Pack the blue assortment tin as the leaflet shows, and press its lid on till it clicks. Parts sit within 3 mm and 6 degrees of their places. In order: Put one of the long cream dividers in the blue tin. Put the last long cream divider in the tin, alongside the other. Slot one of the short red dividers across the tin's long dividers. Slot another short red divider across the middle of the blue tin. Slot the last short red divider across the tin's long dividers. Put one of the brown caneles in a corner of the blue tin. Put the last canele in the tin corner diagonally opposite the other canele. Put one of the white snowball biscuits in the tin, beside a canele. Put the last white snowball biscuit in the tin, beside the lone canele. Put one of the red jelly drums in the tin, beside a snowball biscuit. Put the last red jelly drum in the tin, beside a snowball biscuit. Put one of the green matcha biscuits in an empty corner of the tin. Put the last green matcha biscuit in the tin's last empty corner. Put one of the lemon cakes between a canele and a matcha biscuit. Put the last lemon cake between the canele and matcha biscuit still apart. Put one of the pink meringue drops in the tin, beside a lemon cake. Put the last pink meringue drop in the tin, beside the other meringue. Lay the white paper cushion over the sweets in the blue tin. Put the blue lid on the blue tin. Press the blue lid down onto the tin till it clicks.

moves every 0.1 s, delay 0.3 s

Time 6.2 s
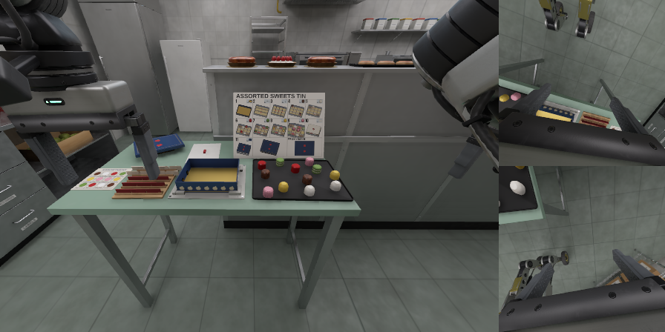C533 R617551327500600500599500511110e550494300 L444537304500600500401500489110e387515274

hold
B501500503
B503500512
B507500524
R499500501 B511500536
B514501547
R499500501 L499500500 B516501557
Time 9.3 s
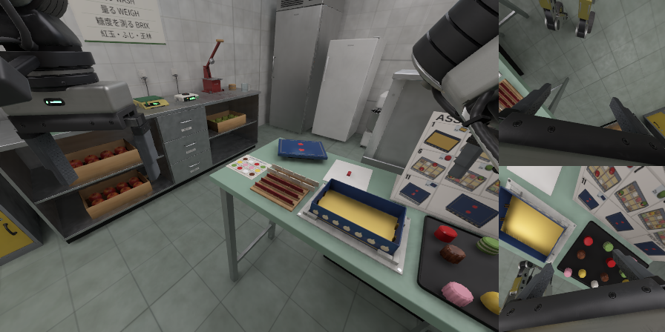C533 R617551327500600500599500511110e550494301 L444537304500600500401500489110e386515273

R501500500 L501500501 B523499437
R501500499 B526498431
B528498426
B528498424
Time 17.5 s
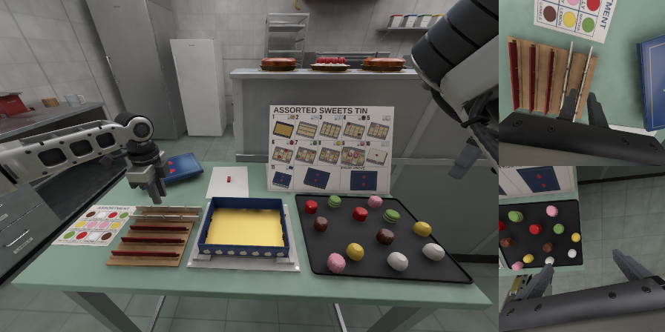C533 R617552327500600500599500511110e550494300 L430587345500600500502500600021e394533283

L500506500
L500512500500499500500
L500517500
L501519500
L501516500
L500510500
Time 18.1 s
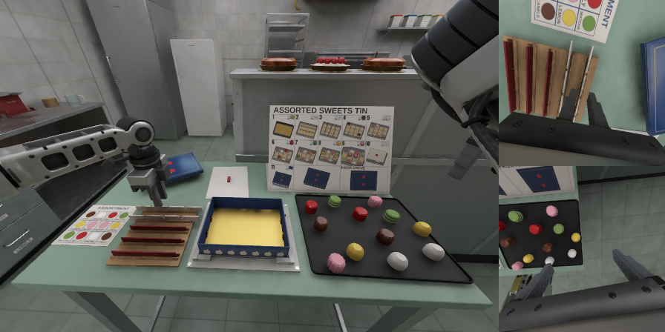C533 R617552327500600500599500511110e550494300 L430591345500600500502500600021e394535283

L500504501
hold
hold
L500500499500500500478
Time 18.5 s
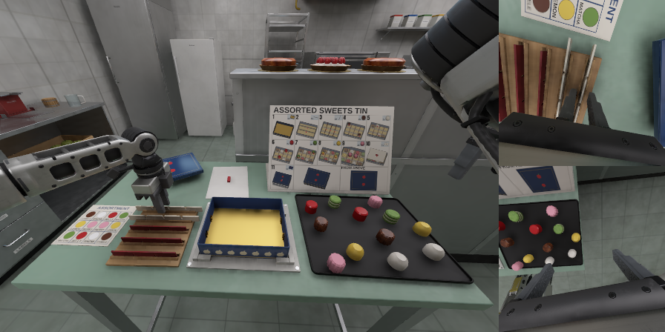C533 R617552327500600500599500511110e550494300 L430596345500600500502500600021e394538283

hold
L500500500
hold
hold
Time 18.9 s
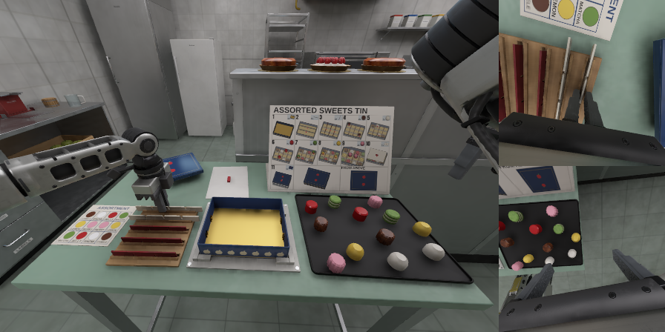C533 R617552327500600500599500511110e550494300 L430597345500600500502500600002e394538283

hold
L500494500
L500486500
L500473500
L504464500
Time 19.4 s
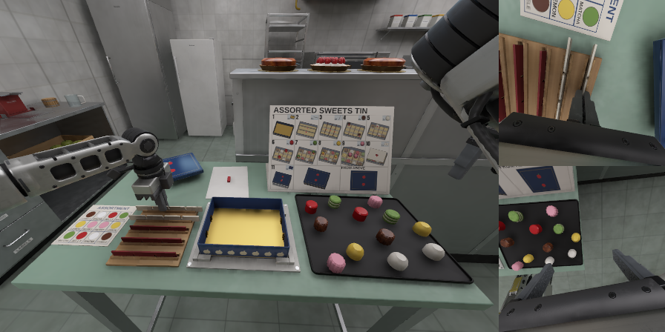C533 R617552327500600500599500511110e550494300 L430597345500600500502500600002e394538283

L521468497
Re500501500 L539478493e515487510
L548489491500500501500
L552497491
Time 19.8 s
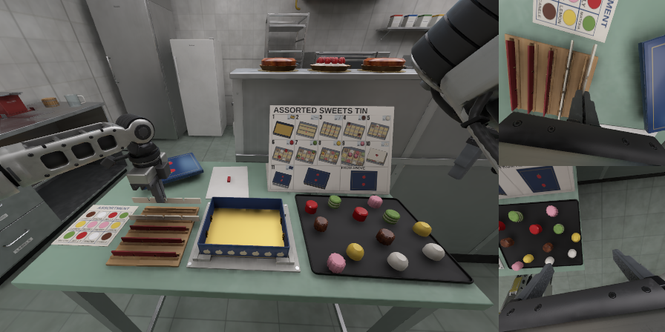C533 R617552327500600500599500511110e550494300 L431586345500600500502500600002e394534283

L553500491500501500500
L553501491
L553501490e531499514
L553503490e532498512
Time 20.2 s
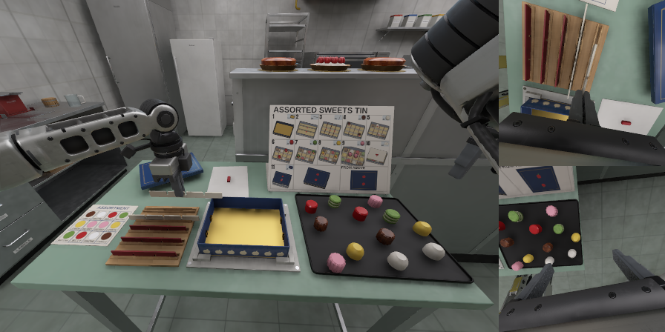C533 R617551327500600500599500511110e550494300 L450580342499600500502500600002e402530289

L549505491
L544506492500501499500
L532505494
L519504497
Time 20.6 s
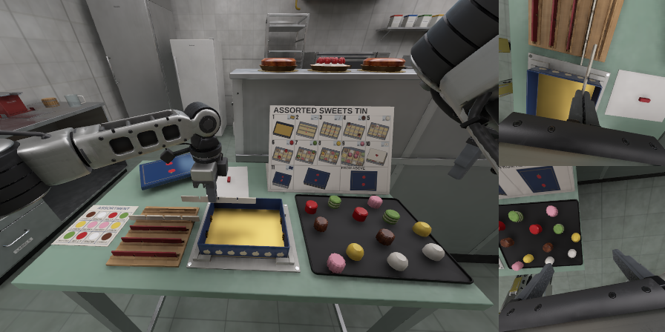C533 R617552327500600500599500511110e550495301 L473581338499600500503500600002e416530295

L508503499
hold
L500500500
hold
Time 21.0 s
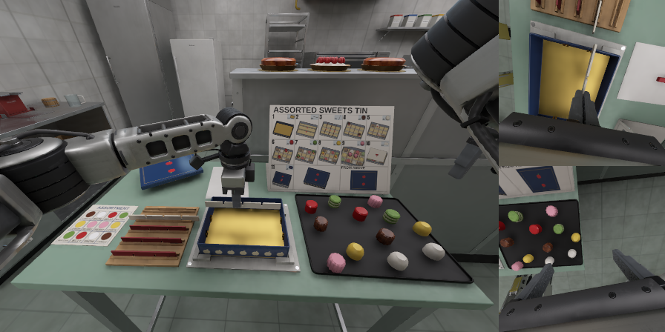C533 R617551327500600500599500511110e550494300 L487583336500600500503500600002e426531298

hold
L500502499
L501504499
L501507499
L500510500
L500514500
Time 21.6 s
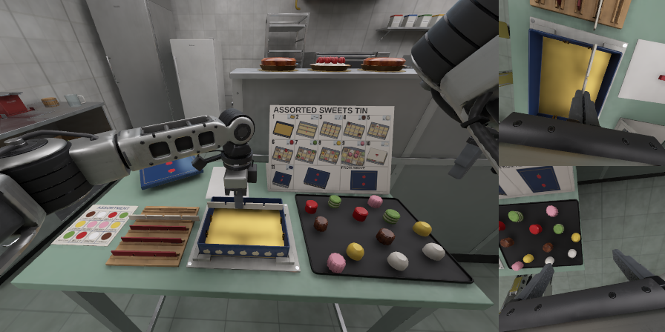C533 R617551327500600500599500511110e550494300 L488583335500600500503500600002e427532298

L500518500
L500518500
L500516500
L500513500
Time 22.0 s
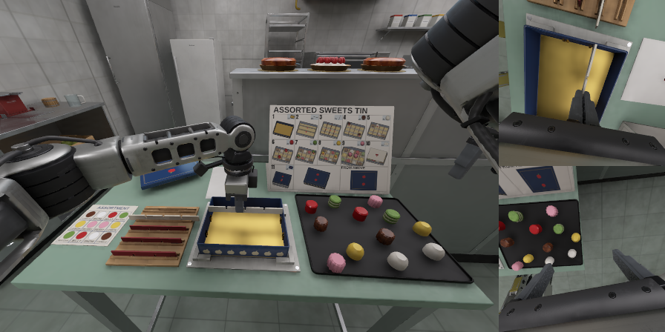C533 R617551327500600500599500511110e550494300 L488588335500600500503500600002e427534298

L500510500
L500506500
L500502500
hold
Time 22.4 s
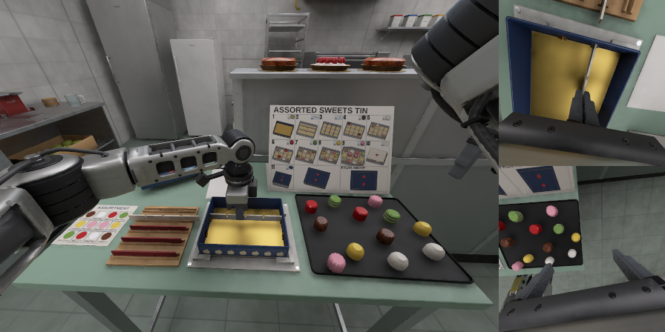C533 R617551327500600500599500511110e550494300 L488595335500600500503500600002e427538298

hold
L500501500500500501515
L500501500500500501514
hold
hold
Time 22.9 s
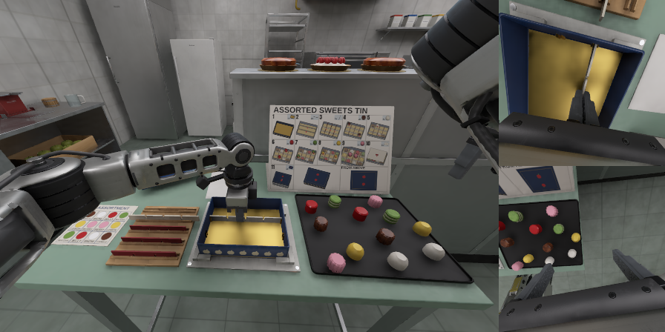C533 R617551327500600500599500511110e550494300 L489596335500600500503500600002e427539298

L500496500e499493500
L500490500
L500480500
L500469500
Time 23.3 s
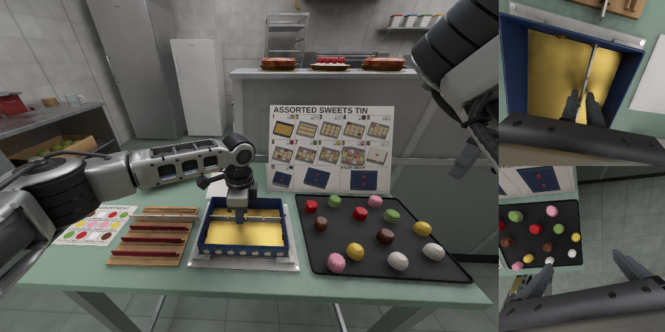C533 R617551327500600500599500511110e550494300 L488596335499600500503500600016e427539298

L489467501
L471476501
L456487501
L449495500
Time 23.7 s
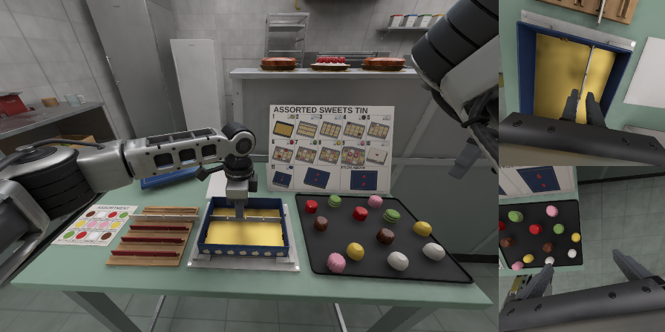C533 R617551327500600500599500511110e550494300 L488588335499600500503500600016e427533298

L446498501499499500506e458498483
L445500501e460499481
L445501501e464499480
L445503501
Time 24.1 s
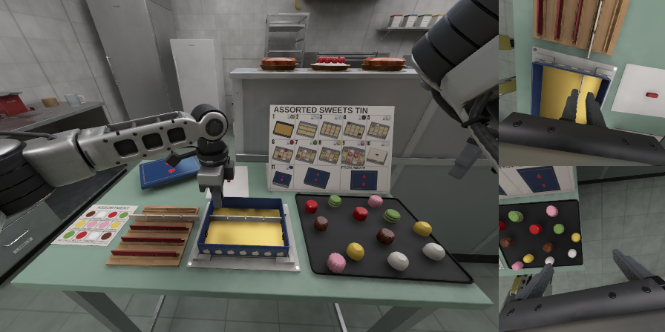C533 R617551327500600500599500511110e550494300 L472581335500600501503499600016e413531294

L447506501500499500500
L452511501
L462515501
L475512502
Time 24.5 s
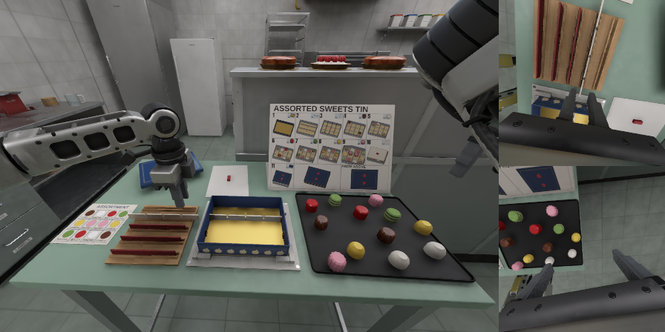C533 R617550327500600500599500511110e550494300 L448580336500600500502500600022e397529285

L487508501
L495504500
hold
hold
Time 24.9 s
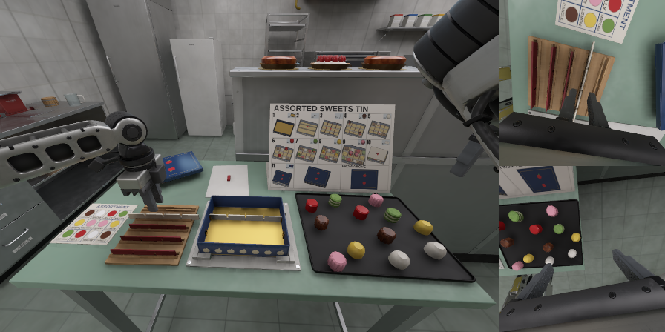C533 R617550327500600500599500511110e550494300 L431585336500600500502500600022e388533278

L500505500
L501512501
L500517501
L500519500
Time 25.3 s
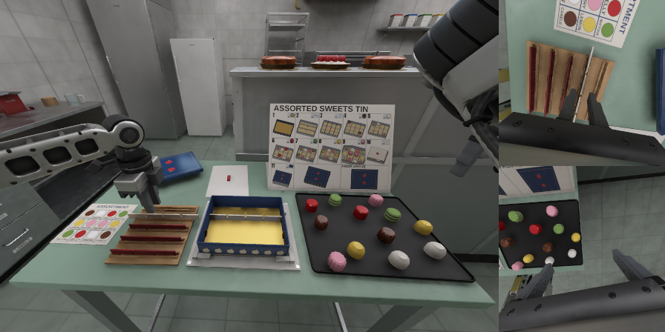C533 R617550327500600500599500511110e550494300 L430586336500600500502500600022e388533278

L500515500
L500510500
L500504500
hold
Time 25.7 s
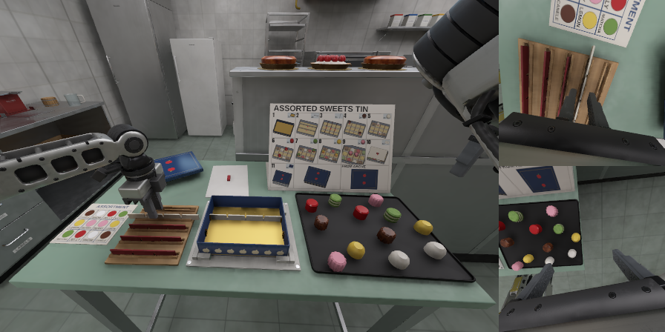C533 R617550327500600500599500511110e550494300 L430592336500600500502500600022e388536278

hold
L500500500500500500478
hold
hold
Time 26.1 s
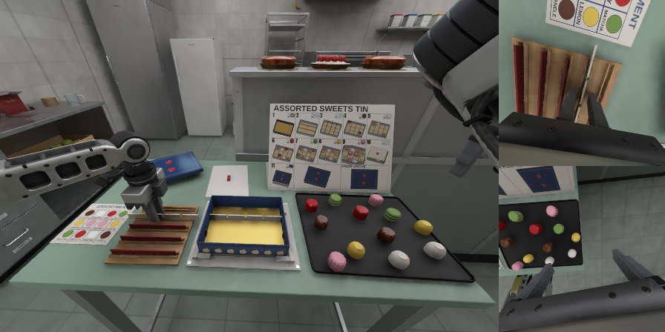C533 R617550327500600500599500511110e550494300 L430595336500600500502500600022e388537278

hold
hold
hold
L500493500
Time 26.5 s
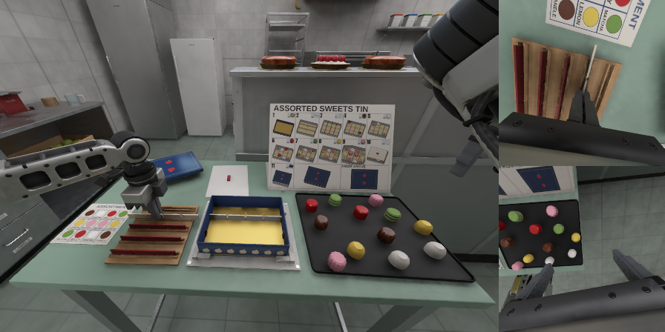C533 R617550327500600500599500511110e550494300 L430595336500600500502500600002e388537278

L500485500
L501472500
L505464499
L522468495
L540479491e515488513
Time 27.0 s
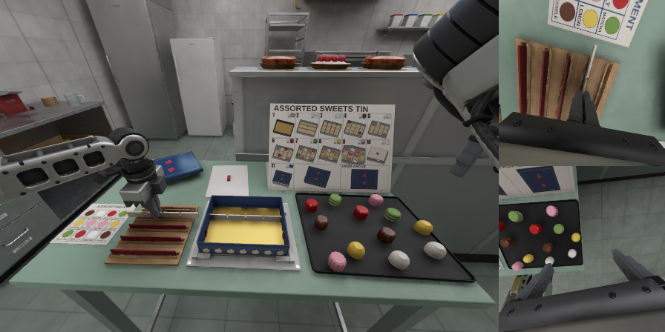C533 R617550327500600500599500511110e550494300 L430592336500600500502500600002e388536278

L550490488e519491516
L552497488500501500500
L553502488
L553502488
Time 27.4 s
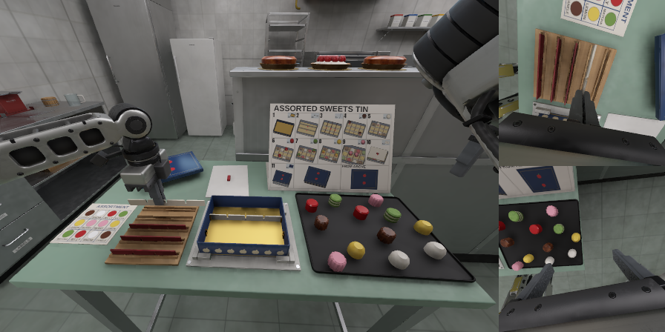C533 R617550327500600500599500511110e550494300 L439579334500600500502500600002e391530281

L553501487
L552502486e533499516
L549504487500501499500e533498514
L543505489
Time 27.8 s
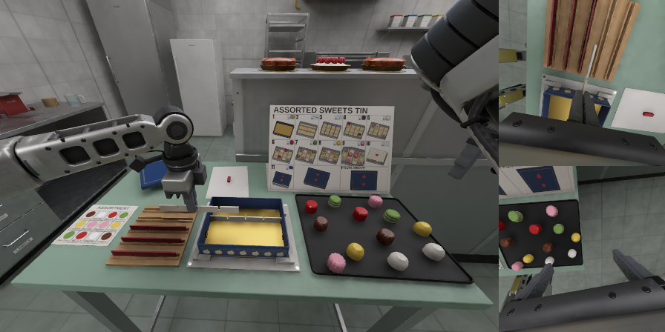C533 R617552327500600500599500511110e550494300 L462580329499600500502500600002e403531289

L531505492
L519505495500500500500
L509503498
hold
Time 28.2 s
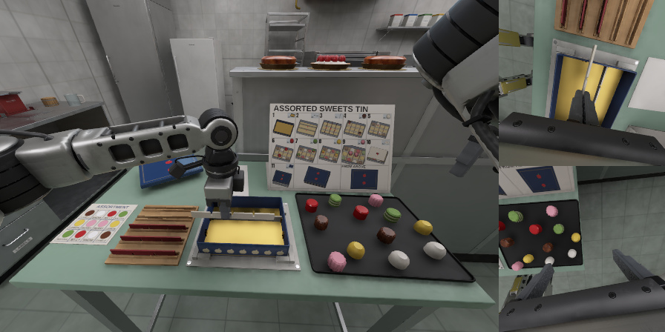C533 R617550327500600500599500511110e550494300 L483581324500600500503500600002e417530295

hold
hold
L497501500
L495504500
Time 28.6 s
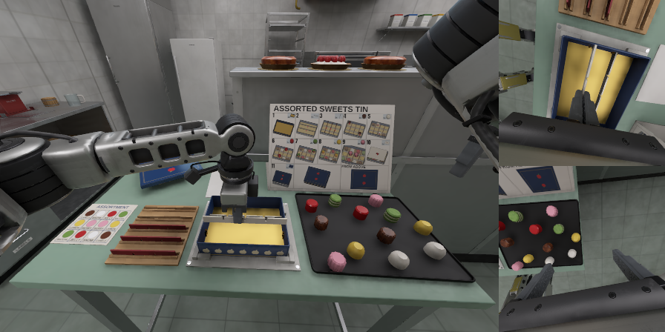C533 R617550327500600500599500511110e550494300 L488582322500600500503500600002e421531297

L496507500
L499510499
L500514499
L500520500
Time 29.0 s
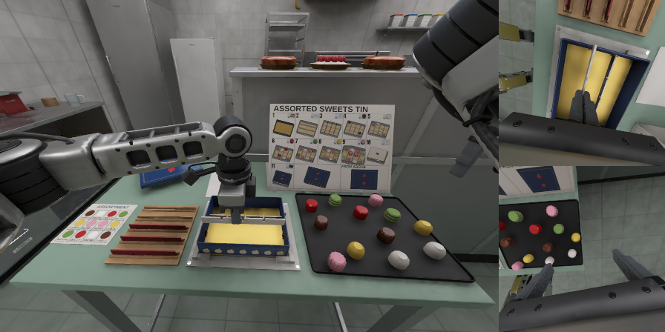C533 R617550327500600500599500511110e550494300 L487583322500600500503500600002e420531296

L499521500
L499519500
L499520499
L499523499499500499500
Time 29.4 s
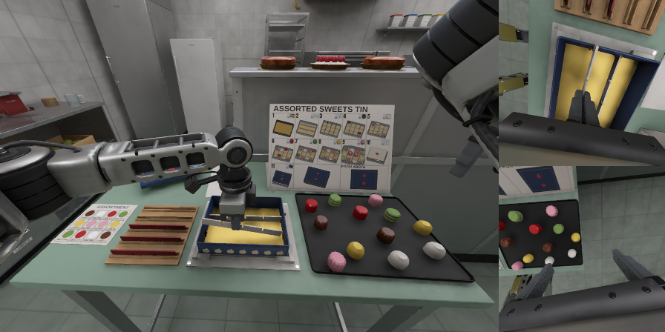C533 R617550327500600500599500511110e550494300 L487589323499600500503500600001e420534297

L499524499
hold
hold
hold
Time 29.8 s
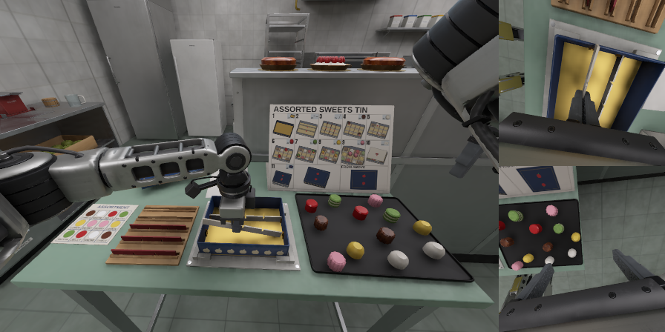C533 R617551327500600500599500511110e550494301 L487591323500600502503498600003e420536297

L499511499
L500506499
L500500499
L501494499499500500500
L502490499499500496500e495493499
L502489500500500492500e490498497
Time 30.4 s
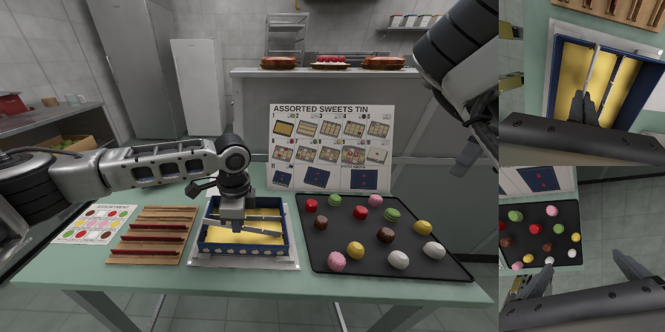C533 R617550327500600500599500511110e550494300 L487591323501600501503499600002e419536296

L501492500500500490500e485504495
L502493500499500489500e486505495
L502493500499500490500e487505495
L502493500500500492500e490504496
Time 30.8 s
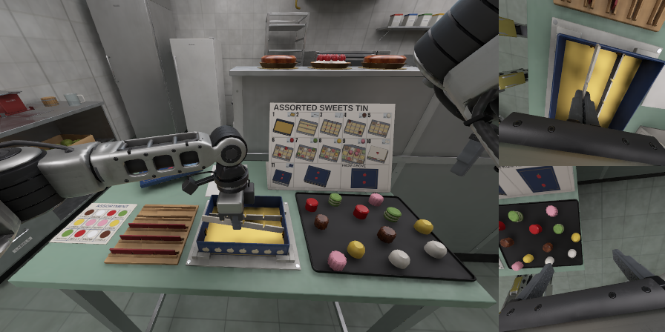C533 R617550327500600500599500511110e550494300 L488587322506600500503500600002e417535296

L501496500500500495500e493502497
Le498501499
hold
hold
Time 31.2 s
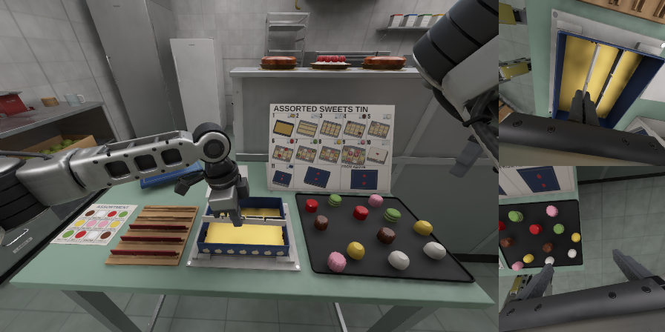C533 R617550327500600500599500511110e550494300 L489584322520598500503500600002e412537293

hold
hold
L500502500
L500505500
L500508500
